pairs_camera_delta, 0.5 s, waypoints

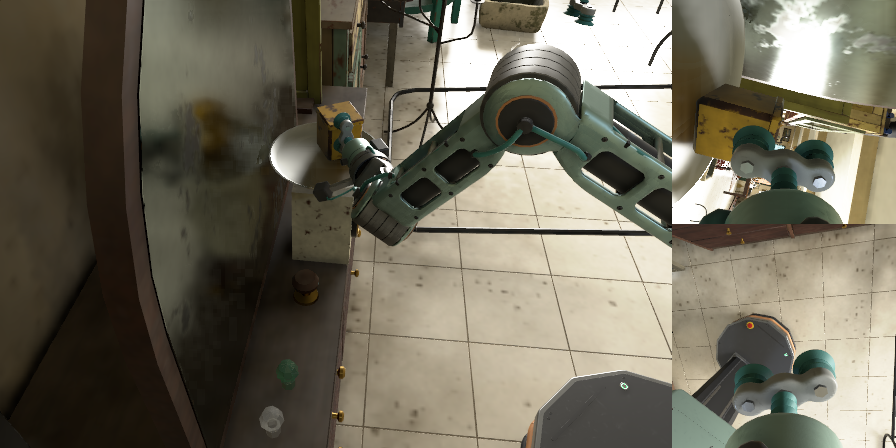R 415 -352 940, -11 80 59, -6 -60 80, 40. L 11 -163 978, -37 -62 69, 0 -74 -67, 40. Camera 858, 0 -73 -69

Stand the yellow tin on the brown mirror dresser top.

R: position x=+0 y=+0 z=+0 | L: position x=+8 y=-27 z=+41 rotation rx=+0.0 ry=-0.4 rz=-0.3 grip=-40
